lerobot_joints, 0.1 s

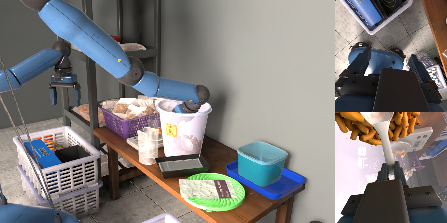R joints 51 41 34 44 -83 75, 541 -543 556, 49 49 -72, -71 71 0, 18. L joints -39 23 91 0 -114 39, 453 -85 641, 0 0 -100, 0 -100 0, 94. Torso joints 427. Camera -823 -708 1082, 93 14 -33, 15 -99 2
{"right_j1.pos": 51.1, "right_j2.pos": 40.7, "right_j3.pos": 33.5, "right_j4.pos": 43.9, "right_j5.pos": -82.6, "right_j6.pos": 74.6, "right_grip.pos": 19, "left_j1.pos": -38.9, "left_j2.pos": 22.6, "left_j3.pos": 91.2, "left_j4.pos": 0.0, "left_j5.pos": -113.9, "left_j6.pos": 38.9, "left_grip.pos": 100, "t1.pos": 426.6}

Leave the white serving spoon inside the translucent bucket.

{"right_j1.pos": 51.1, "right_j2.pos": 40.8, "right_j3.pos": 33.4, "right_j4.pos": 43.9, "right_j5.pos": -82.5, "right_j6.pos": 74.5, "right_grip.pos": 38, "left_j1.pos": -38.9, "left_j2.pos": 22.6, "left_j3.pos": 91.2, "left_j4.pos": 0.0, "left_j5.pos": -113.9, "left_j6.pos": 38.9, "left_grip.pos": 100, "t1.pos": 426.6}
